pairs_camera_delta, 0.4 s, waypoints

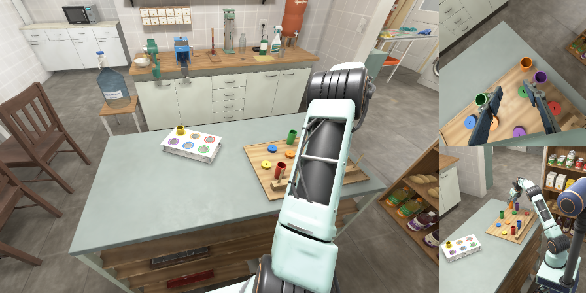R 466 -97 864, 10 40 91, 97 15 -17, 56. Base. Camera 643, 0 -74 -67

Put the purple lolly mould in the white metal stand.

position x=+79 y=+11 z=+3 rotation rx=+0.7 ry=+2.8 rz=+1.9 | base forward=+0 left=+0 turn_left=+0.0
